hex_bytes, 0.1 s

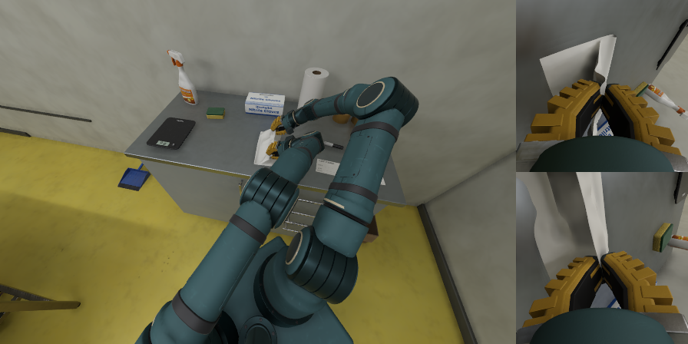R 83 547 663, -72 66 20, -66 -75 10, 0. L 59 548 510, -66 65 38, -66 -74 11, 0. Camera 606, 0 80 60, 100 0 0

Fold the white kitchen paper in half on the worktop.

800800800800800800FE4800800800800800800FFF
